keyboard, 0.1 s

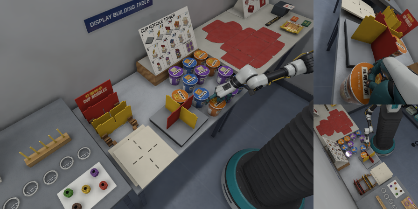R 363 878 667, 0 100 0, -98 0 -21, 61, tips 12 4 124, 20 35 72, 4 125 121, -10 40 66, -22 39 60. Base. Camera 975, 0 80 60, 100 0 0

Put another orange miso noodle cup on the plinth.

> x4 thumb 1 6 0 middle 0 -7 1
